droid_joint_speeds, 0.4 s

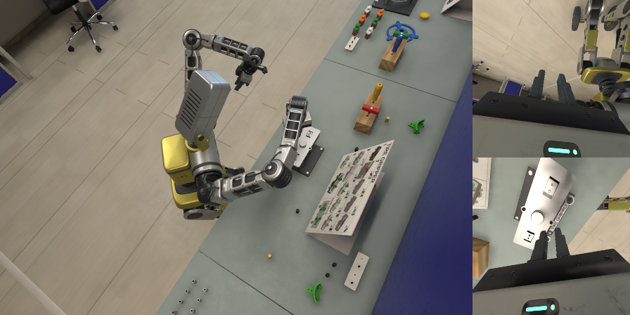R joints 120 14 -101 77 -61 93 156, 462 -31 176, 0 0 -100, -100 8 0, 16. L joints -17 136 23 111 -40 106 17, 274 318 184, -51 13 -85, -25 -97 0, 26. Torso joints 303. Base. Camera 196 -696 1316, -1 48 -88, 97 -22 -13

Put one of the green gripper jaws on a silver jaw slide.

[0.00, 0.00, 0.00, 0.00, 0.00, 0.00, 0.00, 0.86, 0.00, 0.00, 0.00, 0.00, 0.00, 0.00, 0.00, 0.77, 0.000, 0.000, 0.000, -0.056]
